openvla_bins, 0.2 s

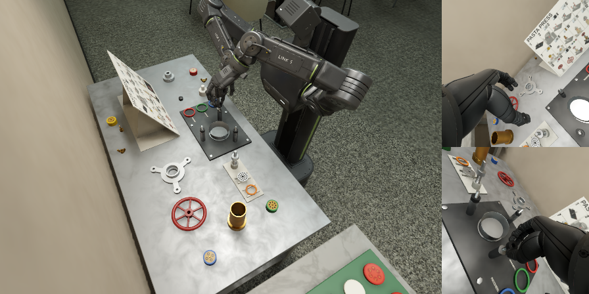R -4 -198 1147, 0 60 80, -60 64 -48, 14, tips 13 26 104, 20 52 105, 5 52 104, -8 36 46, -19 35 42. L 1 -178 854, 0 60 80, 95 -26 19, 60, tips 12 -3 104, 20 -76 105, 5 -75 105, -9 -34 56, -18 -33 50. Base. Camera 916, 0 -60 -80

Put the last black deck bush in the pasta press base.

129 130 130 128 128 128 0 128 128 128 128 128 128 128 128 128 128 128 128 128 128 128 128 128 128 128 128 128 191 128 128 128 128 128 128 128 128 128 128 128 128 128 128 128 128 128 128
